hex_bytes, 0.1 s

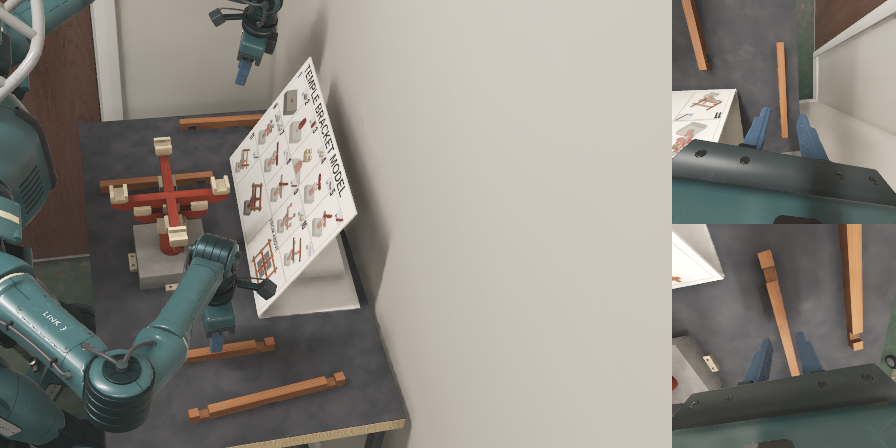R -66 1299 930, 0 100 0, 26 0 -96, 34. L -62 1205 1534, -21 98 6, 6 -5 100, 38. Base. Camera 2200, 8 73 68, 99 -11 0

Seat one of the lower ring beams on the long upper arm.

800800800800800800B1A7D48188F18467F676EA87800800800
